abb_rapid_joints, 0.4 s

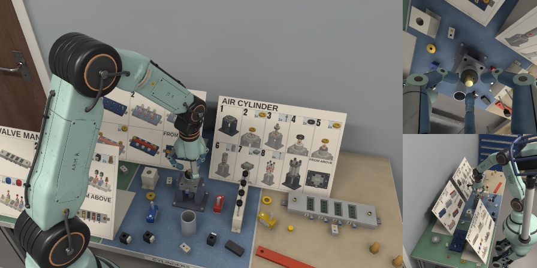R joints 28 17 116 5 41 59, 365 -196 147, -1 0 -100, -1 -100 0, 43, tips 0 -30 132, 26 14 132, -26 15 132. Torso joints 283. Base. Camera -355 -417 979, 72 18 -67, 25 -97 0
MoveAbsJ [27.7,16.7,116.1,5.0,41.0,59.3], vmax, fine, tool0;
g_MoveTo 43.1;
Set_thumb [0.0,-29.7,132.0];
Set_index [25.7,14.5,132.2];
Set_middle [-25.6,14.6,132.4];
Set_torso [283.3];
Set_base [0.0,0.0,0.0];

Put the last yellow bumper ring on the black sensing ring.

MoveAbsJ [33.6,17.1,106.1,5.2,51.0,58.7], vmax, fine, tool0;
g_MoveTo 42.6;
Set_thumb [0.0,-29.8,132.3];
Set_index [24.7,14.5,132.2];
Set_middle [-25.3,14.4,132.3];
